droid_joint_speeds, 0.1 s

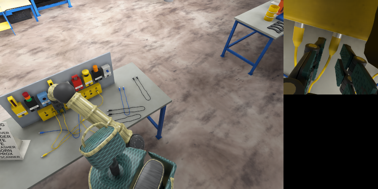R joints 133 -4 -14 93 18 -39 9, 823 -325 75, 7 -4 -100, -50 -87 0, 30. Torso joints 555. Base. Camera -204 239 1433, 27 -59 -76, -90 -43 1

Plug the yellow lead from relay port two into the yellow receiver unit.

[0.08, -0.03, 0.02, 0.11, 0.01, 0.03, 0.00, 0.73, 0.001, 0.000, 0.000, 0.00]
